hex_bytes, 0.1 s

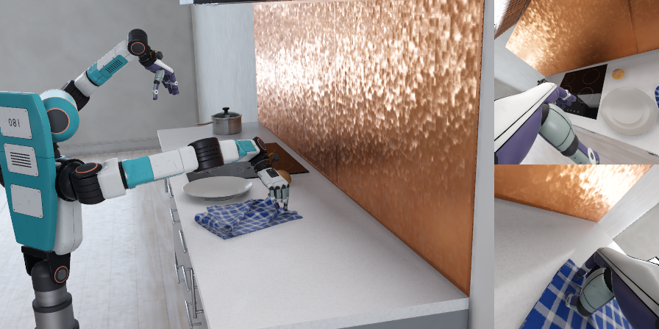R 84 676 1952, 5 100 -8, 59 -9 -80, 12, tips 15 26 122, 15 68 123, 7 37 87, -8 32 78, -18 32 70. L -310 301 2175, 0 100 0, -56 0 -83, 93, tips 15 10 122, 21 -103 119, 4 -105 123, -13 -106 119, -28 -102 98. Camera 1615, -1 26 97, 100 5 0

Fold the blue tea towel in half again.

8087FA813800800800E03800800800800800800800800800800800800800800800800800800800800800000800800800800800800800800800800800800800800800
